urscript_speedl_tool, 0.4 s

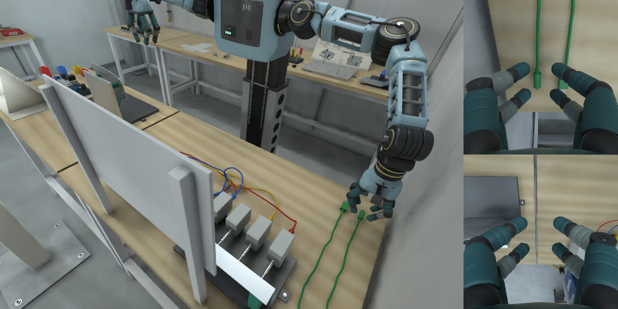R -301 212 895, 0 100 0, 80 0 -60, 29, tips 19 -23 131, 19 22 131, -19 23 131, -19 -23 131. L 368 497 384, 0 100 0, -80 0 60, 24, tips 19 20 131, 19 -20 131, -19 -20 131, -19 20 131. Base. Camera 1360, 1 64 77, 100 -2 0

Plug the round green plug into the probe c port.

speedl(in_tool([0.000, 0.000, 0.000, 0.00, 0.00, 0.00]), a=5) # right
rq_move(188) # right
set_thumb([0.000, 0.000, 0.000]) # right
set_index([0.000, 0.000, 0.000]) # right
set_middle([0.000, 0.000, 0.000]) # right
set_ring([0.000, 0.000, 0.000]) # right
speedl(in_tool([-0.001, -0.002, 0.010, 0.00, 0.00, 0.01]), a=5) # left
rq_move(201) # left
set_thumb([0.000, 0.000, 0.000]) # left
set_index([0.000, 0.000, 0.000]) # left
set_middle([0.000, 0.000, 0.000]) # left
set_ring([0.000, 0.000, 0.000]) # left
set_base([0.000, 0.000, 0.000])
